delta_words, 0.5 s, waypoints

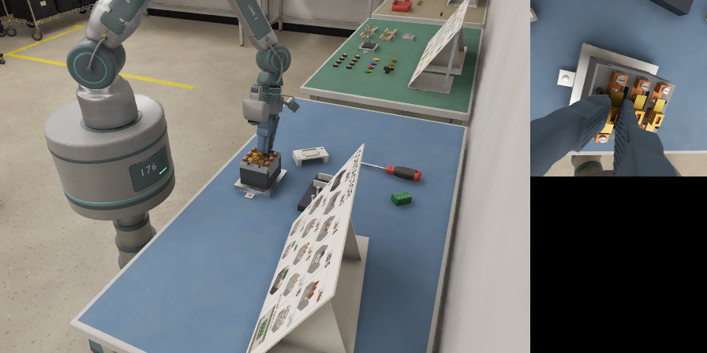R -17 628 1044, -12 94 -30, -40 -33 -86, 10. Base. Camera 732, -1 57 82, 100 2 0

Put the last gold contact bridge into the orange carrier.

R down 1 tipaway 0 open 14 B500500500
